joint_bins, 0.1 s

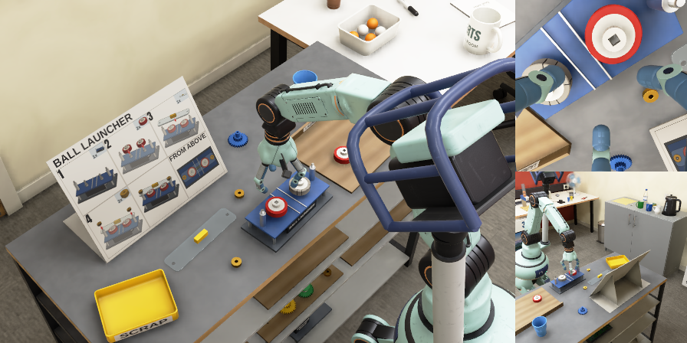R joints 13 12 102 3 55 -26, 437 -96 126, 0 1 -100, 98 21 0, 69, tips 0 -43 146, 37 21 146, -37 22 147. Torso joints 149. Base. Camera -67 864 1367, 34 -58 -75, -87 -49 -2

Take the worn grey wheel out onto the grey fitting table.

136 127 132 130 126 113 125 128 128 128 128 128 128 128 128 128 128 128 128 128
